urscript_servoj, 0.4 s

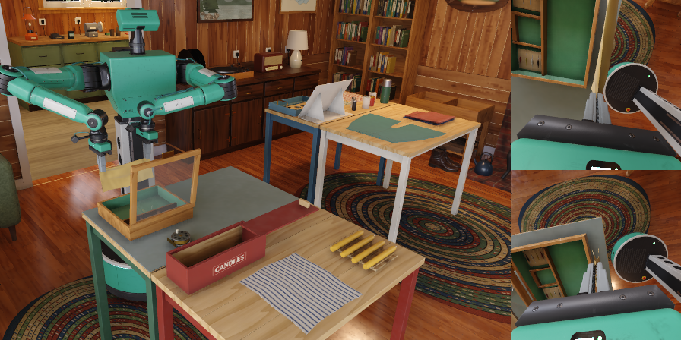R joints 107 59 -124 117 -90 69 -47, 493 -303 967, 0 0 -100, -98 -21 0, 5. L joints 90 6 -101 102 86 -76 20, 446 -99 971, 2 -5 -100, -98 -22 0, 2. Torso joints 690. Base. Camera 2239 -628 1696, -79 48 -39, 51 86 4
servoj([1.8620, 1.0223, -2.1556, 2.0358, -1.5727, 1.2032, -0.8130]) # right
rq_move(244) # right
servoj([1.5698, 0.1004, -1.7646, 1.7854, 1.5087, -1.3342, 0.3416]) # left
rq_move(250) # left
set_torso([0.690])
set_base([0.000, 0.000, 0.0000])

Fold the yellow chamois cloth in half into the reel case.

servoj([1.8662, 1.0481, -2.1579, 2.0332, -1.5763, 1.2129, -0.8392]) # right
rq_move(245) # right
servoj([1.5641, 0.0755, -1.7608, 1.7646, 1.5054, -1.3346, 0.3473]) # left
rq_move(248) # left
set_base([0.000, 0.000, -0.0002])
